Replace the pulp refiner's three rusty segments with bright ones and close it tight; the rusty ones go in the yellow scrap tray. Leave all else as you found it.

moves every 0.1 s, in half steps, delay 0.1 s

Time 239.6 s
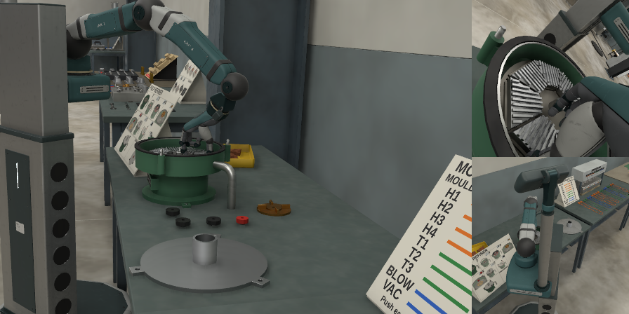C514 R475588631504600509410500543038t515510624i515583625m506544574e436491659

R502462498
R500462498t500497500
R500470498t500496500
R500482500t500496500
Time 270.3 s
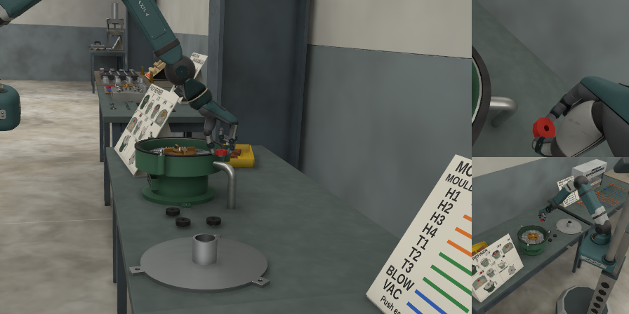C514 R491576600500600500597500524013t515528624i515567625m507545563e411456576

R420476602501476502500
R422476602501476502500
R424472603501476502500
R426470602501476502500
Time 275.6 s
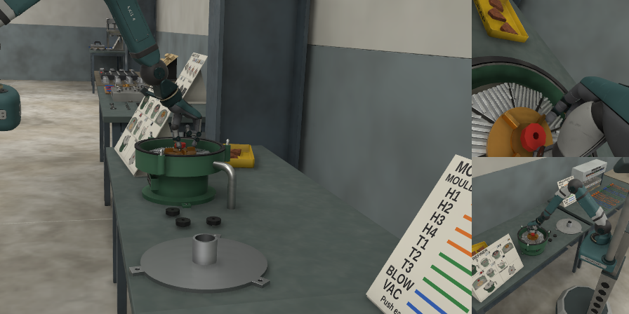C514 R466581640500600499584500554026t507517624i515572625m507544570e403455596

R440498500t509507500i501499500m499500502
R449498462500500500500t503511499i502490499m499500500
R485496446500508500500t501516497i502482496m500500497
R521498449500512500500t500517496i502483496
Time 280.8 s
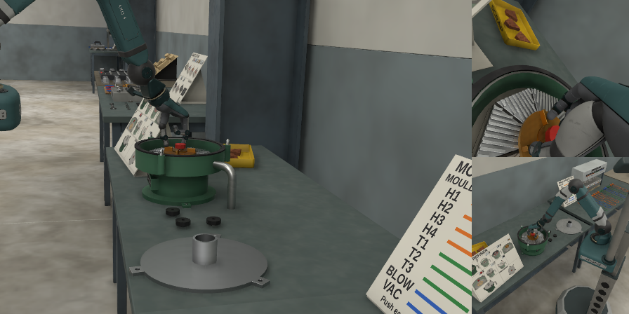C514 R456581641501600500582499557023t517522624i514577625m506544574e399452597

R532502445498514501500t498498501i500492500
R543500457499512503500i499488499
R556500495t498498500i500487499
R548500535500498500500t499499500i500497500
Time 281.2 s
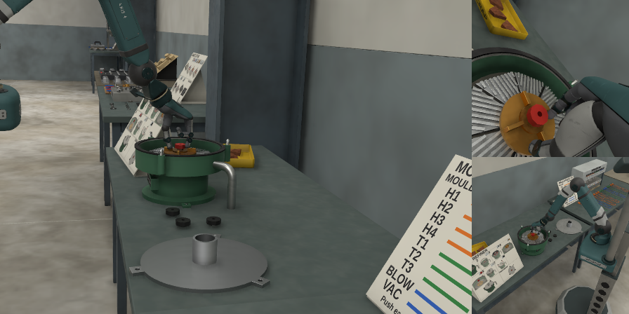C514 R462581632500600500586500551022t516522625i515574626m506544574e401452593

R511500549500492500500i500502500
R477500550500488500500
R465498553502486499500
R458498536502490499500t508506500
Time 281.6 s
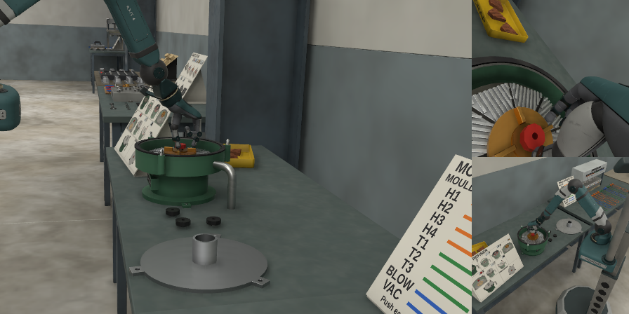C514 R465581640500600499584501554027t508516624i515572625m506544574e402455596

R445498498t508509499
R453498463500502500500t503504499
R487498449500508500500t500501500
R521502449500512500500t498499500
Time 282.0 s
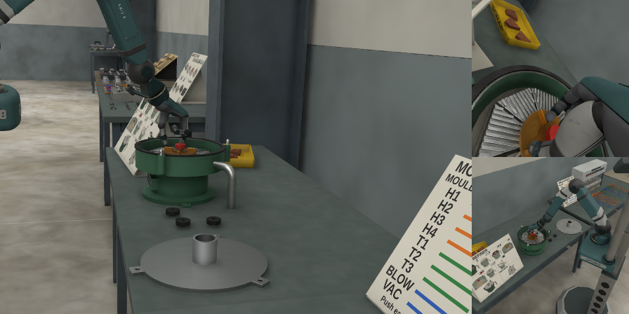C514 R456581641500600500582500557021t517522624i515572625m506544574e398452596

R536506443498514501500
R531506443499512503500t499499500i498491499
R514502464i499488499
R505500491i500496500
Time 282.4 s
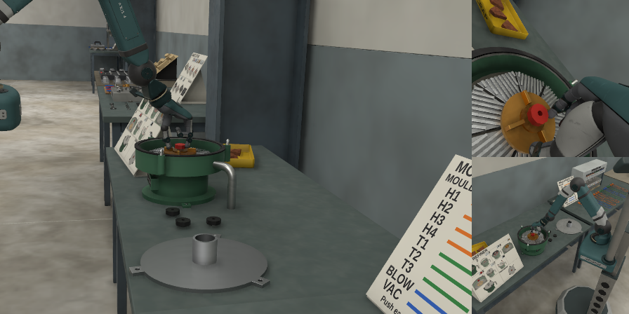C514 R461581631500600500586500551023t515521624i515575625m506544574e401451592

Ri500500501
Ri500501500
Ri500501500
R503500503
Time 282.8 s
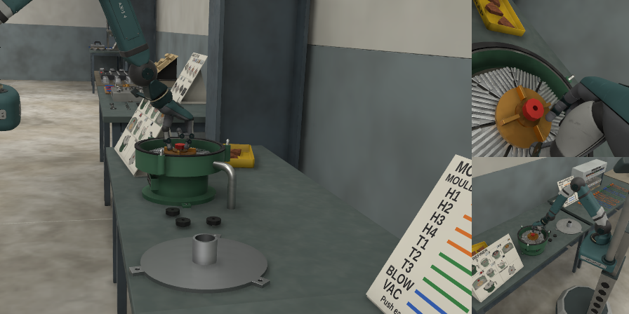C514 R462581630500600500587500550022t515521624i515572626m506544574e401452592

R530500521
R551502538500498500500
R530502548500494500500
R490500551500490500500
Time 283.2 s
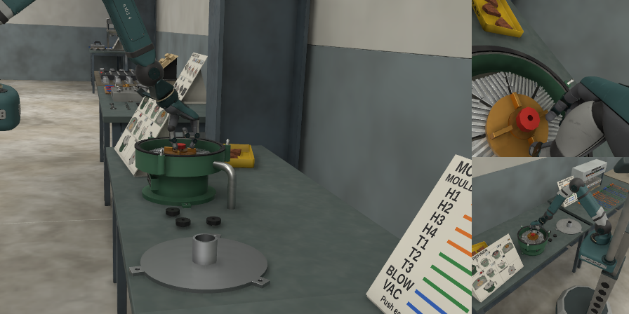C514 R467581634500600500587500550022t515521624i515572625m506544574e403454593

R467502552502488499500
R461500548502488499500t507503501
R451500517t510509501
R444498479t509510500
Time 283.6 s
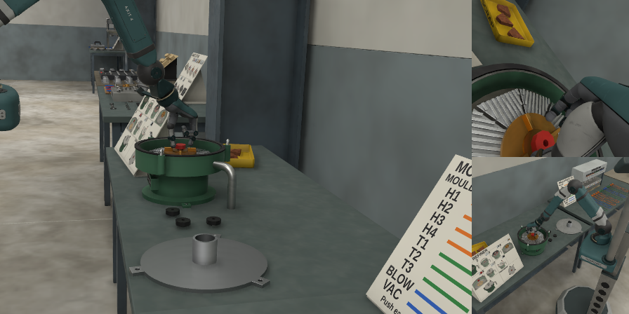C514 R463582644500600499582500557029t510514624i515573626m506544574e401455598

R471498453500504500500t507507499
R507500446500510500500
R531502447500514500500t498499500i500495499
R538502444499514503500i499490499
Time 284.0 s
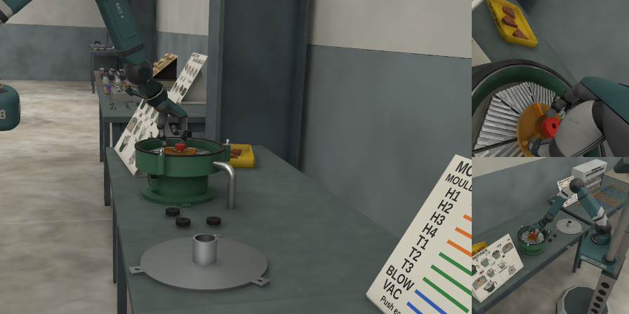C514 R457581638501600500583499555023t519524624i517581626m506544574e399452595

R551500476t496497500i499487498
R559502520500502500500t498498500i499494499
R533502547500496500500i499500500
R493500552500490500500i500502501
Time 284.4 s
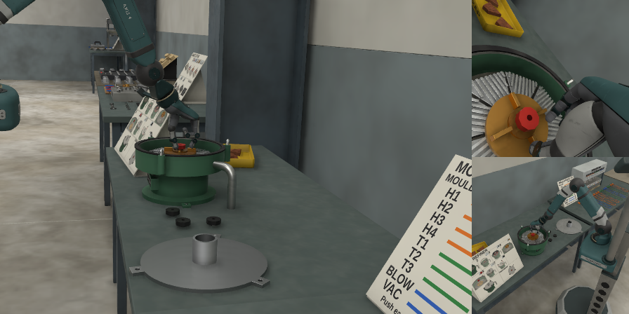C514 R467581634500600500587500550021t515521624i515570625m506544574e403454593

R468502551502488499500
R457500549502488499500t507503500i500501500
R448500521502492499500t512509501
R443500481t509510500
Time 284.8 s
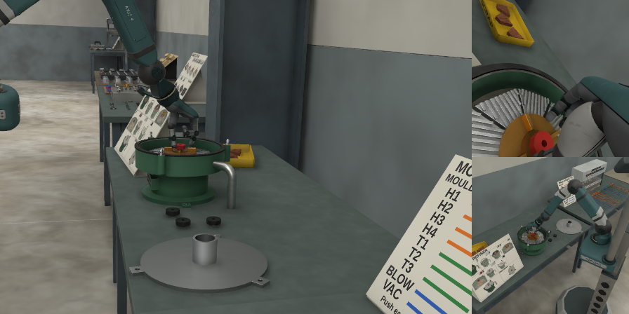C514 R463581644500600500582500557030t510514624i515572625m506544574e401455598

R468500452500504500500t504504500
R506502448500510500500t501500500
R530502450500514500500t498499500
R536502445501514502500t497498500i498493500
